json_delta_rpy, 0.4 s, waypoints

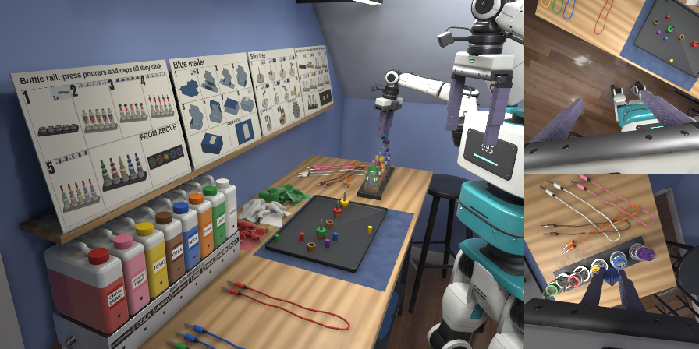R 123 -728 1103, 4 -7 -100, -89 -45 -1, 30. L 330 173 1337, 0 0 -100, 0 -100 0, 128. Base. Camera 886 967 1548, -11 -93 -34, -99 12 0

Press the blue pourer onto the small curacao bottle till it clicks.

{"right": {"position": {"x": -16.1, "y": -23.0, "z": -28.6}, "rotation": {"roll": -0.5, "pitch": 0.2, "yaw": -3.9}, "grip": 0.17}, "left": {"position": {"x": 0.3, "y": -0.2, "z": 0.0}, "rotation": {"roll": 0.1, "pitch": 0.0, "yaw": 0.0}}, "base": {"forward": -0.3, "left": -0.1, "turn_left": 0.0}}
